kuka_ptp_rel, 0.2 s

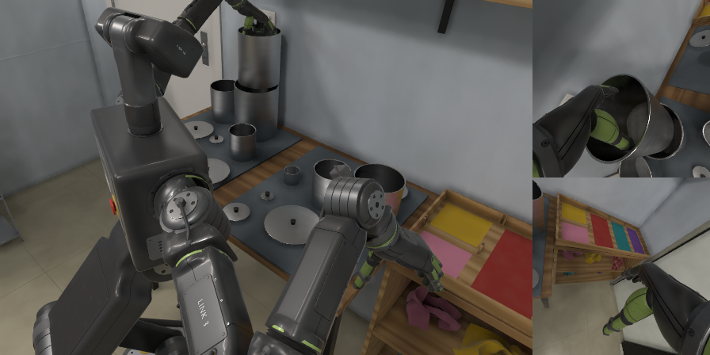R joints 113 105 -78 132 -97 93 -138, 311 -426 1071, 0 0 -100, 96 -29 0, 96, tips 15 -12 123, 21 106 124, 4 106 125, -13 107 122, -28 104 102. L joints 108 59 -67 44 85 -90 -26, 539 547 1158, 0 1 -100, -98 21 0, 96, tips 15 8 124, 22 -120 117, 4 -120 124, -10 -40 66, -22 -39 60. Torso joints 380. Base. Camera -101 -727 1611, 39 71 -59, 89 -46 2

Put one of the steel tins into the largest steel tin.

L: PTP_REL {A1 -1.77, A2 4.09, A3 0.78, A4 8.66, A5 0.94, A6 0.49, A7 4.15}
